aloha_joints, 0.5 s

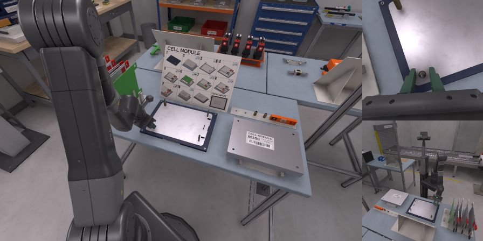R joints 44 43 115 -79 16 -63, 353 -386 27, 4 -42 -91, -100 -9 0, 28. Torso joints 485. Base. Head -50 48. Camera -118 -62 667, 43 -51 -74, -77 -64 0
[0.767, 0.746, 2.000, -1.383, 0.287, -1.102, 0.25, 0.485, 0.000, 0.000, 0.000, -0.871, 0.832]

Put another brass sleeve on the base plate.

[0.710, 0.621, 1.944, -0.905, 0.397, -1.550, 0.25, 0.485, 0.000, 0.000, 0.000, -0.870, 0.832]
